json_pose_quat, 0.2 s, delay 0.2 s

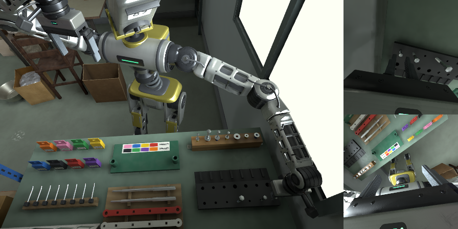R 275 -51 544, 0 0 -100, 0 -100 0, 110. L 345 666 89, 0 0 -100, 38 -93 0, 23. Base. Camera 634 390 881, -54 -24 -81, -33 94 -6
{"right": {"position": [0.275, -0.051, 0.544], "rotation": [0.000, -1.000, 0.002, 0.001], "gripper": 0.110}, "left": {"position": [0.345, 0.666, 0.089], "rotation": [0.001, 0.981, 0.192, -0.001], "gripper": 0.023}, "base": [0.000, 0.000, 0.000]}

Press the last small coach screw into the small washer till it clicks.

{"right": {"position": [0.274, -0.051, 0.544]}, "left": {"position": [0.346, 0.667, 0.085], "rotation": [0.000, 0.982, 0.188, 0.000]}}
